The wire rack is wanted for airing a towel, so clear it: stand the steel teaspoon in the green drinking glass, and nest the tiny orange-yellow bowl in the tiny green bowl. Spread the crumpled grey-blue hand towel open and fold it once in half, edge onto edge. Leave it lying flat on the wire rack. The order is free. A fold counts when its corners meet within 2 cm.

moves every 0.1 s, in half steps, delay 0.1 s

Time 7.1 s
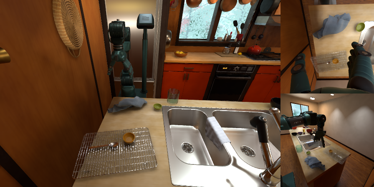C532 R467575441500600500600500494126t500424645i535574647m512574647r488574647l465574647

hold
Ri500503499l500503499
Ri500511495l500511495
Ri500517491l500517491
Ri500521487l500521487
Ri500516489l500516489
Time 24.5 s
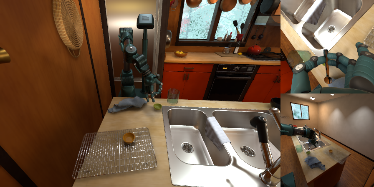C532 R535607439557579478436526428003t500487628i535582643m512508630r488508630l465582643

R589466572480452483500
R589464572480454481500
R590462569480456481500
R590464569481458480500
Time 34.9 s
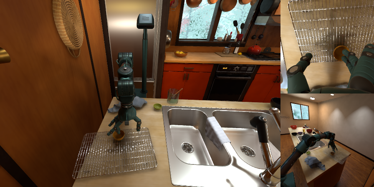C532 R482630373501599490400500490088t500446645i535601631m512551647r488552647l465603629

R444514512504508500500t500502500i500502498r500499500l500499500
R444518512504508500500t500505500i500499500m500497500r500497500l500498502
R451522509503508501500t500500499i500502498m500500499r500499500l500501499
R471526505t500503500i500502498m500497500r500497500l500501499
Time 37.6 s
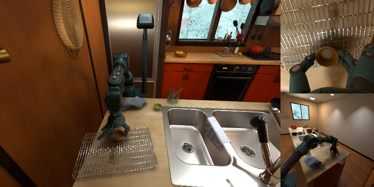C532 R467643375500600493400500497058t500459644i535599632m512534646r488536647l465597634

R504478504t500510499i500493506m500494499r500492499l500495504
R502462508i500494505l500497502
R498452510i500495504l500498502
R496454511r500491499l500498501
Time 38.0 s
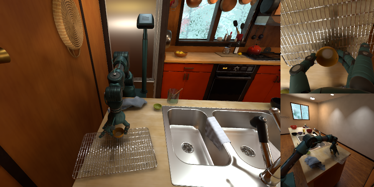C532 R468636377500600492400500497057t500460644i535591638m512534646r488536647l465591639

R497468508
R497486504
hold
R500500500
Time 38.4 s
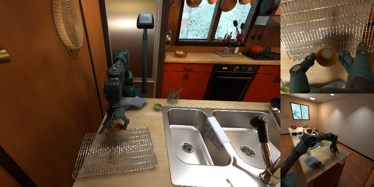C532 R467632378500600493400500497057t500460644i535588641m512534646r488536647l465585643

hold
R503498501
R510496511500498500500
R520494522500496500500
R537488540500492500500
R553480557500488500500
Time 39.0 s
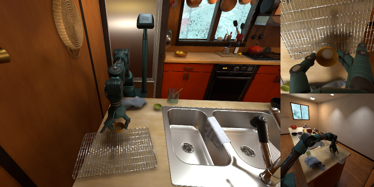C532 R470631381500600493400500495057t500460644i535588641m512534646r488536647l465585643

R568472574500484500500
R577470584502480499500
R581474587502480499500
R582478589500480500500
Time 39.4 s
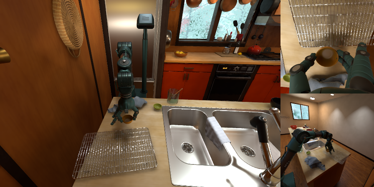C532 R484626397501600493401500483057t500460644i535588641m512534646r488536647l465585643

R583486591500480500500
R584494592502480499500
R583500591502480499500
R583504591502480499500
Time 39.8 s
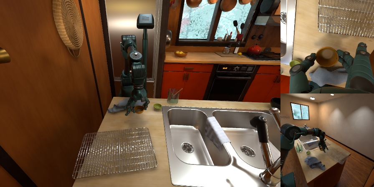C532 R502623416502600493405500469057t500460644i535588641m512534646r488536647l465585643

R583510591502480499500
R581518587502480499500
R581522587500480500500
R577524584500482500500
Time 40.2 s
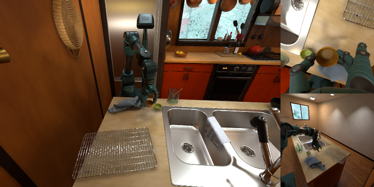C532 R519626434503600494410500456057t500460644i535588641m512534646r488536647l465585643

R568518574502484499500
R554514560502486499500
R540508545502490499500
R525504528500494500500
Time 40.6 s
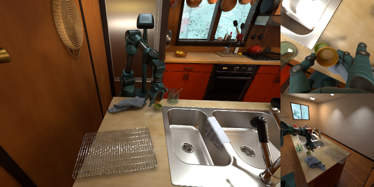C532 R532630449503600494416500446057t500460644i535588641m512534646r488536647l465585643

R512502514
hold
R500500500502500499500
hold
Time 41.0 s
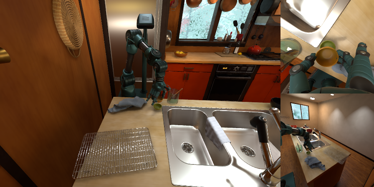C532 R534630452503600494417499444057t500460644i535588641m512534646r488536647l465585643

hold
R499512498
R496528497
R496542497
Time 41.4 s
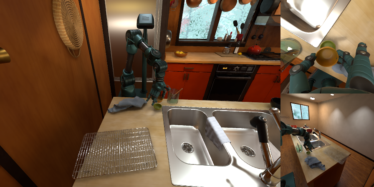C532 R534632451504600495417500444057t500460644i535588641m512534646r488536647l465585643

R497546499
R497542499
R497532499
R500522500
